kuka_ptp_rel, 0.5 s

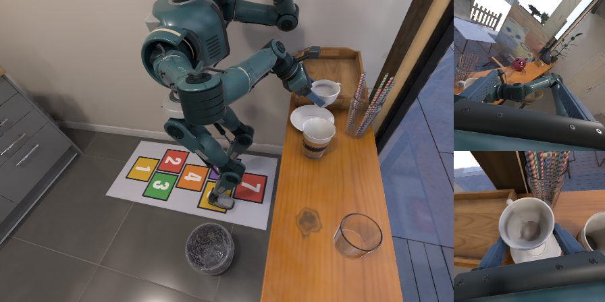R joints 108 51 -110 129 -129 62 77, 488 -144 131, 69 17 -71, 24 -97 0, 80. L joints 74 6 -19 135 -117 92 58, 318 -23 437, 43 -89 -13, -80 -45 41, 110. Torso joints 380. Camera 423 -778 597, -26 59 -77, 96 26 -13

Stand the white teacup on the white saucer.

R: PTP_REL {A1 -6.84, A2 -1.06, A3 -3.73, A4 -1.34, A5 -10.58, A6 -3.70, A7 3.47}
R: GRIP(74.4)
L: PTP_REL {A1 0.18, A2 -0.02, A3 0.10, A4 -0.12, A5 0.12, A6 0.06, A7 0.02}
SET_torso({t1 -0.9})
